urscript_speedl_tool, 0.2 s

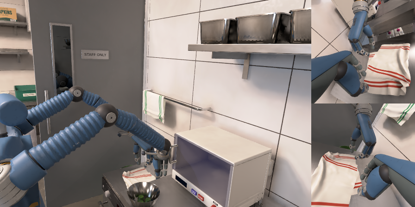R 49 799 1287, 0 100 -1, 3 1 100, 32, tips 26 46 198, 37 104 200, 7 104 199, -22 105 194. L -62 800 1444, -1 100 1, -93 -1 37, 32, tips 26 -46 198, 37 -104 200, 7 -104 200, -22 -104 194. Camera 859, 1 23 97, 100 -4 0

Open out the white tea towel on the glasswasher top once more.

speedl(in_tool([-0.002, 0.020, 0.035, 0.00, 0.00, 0.00]), a=5) # right
rq_move(196) # right
set_thumb([0.000, 0.000, 0.000]) # right
set_index([0.000, 0.005, 0.000]) # right
set_middle([0.000, 0.005, 0.000]) # right
set_ring([0.000, 0.005, 0.000]) # right
speedl(in_tool([-0.004, -0.012, 0.039, 0.00, 0.00, 0.00]), a=5) # left
rq_move(196) # left
set_thumb([0.000, 0.008, -0.001]) # left
set_index([0.000, -0.005, 0.000]) # left
set_middle([0.000, -0.005, 0.000]) # left
set_ring([0.000, -0.005, 0.000]) # left
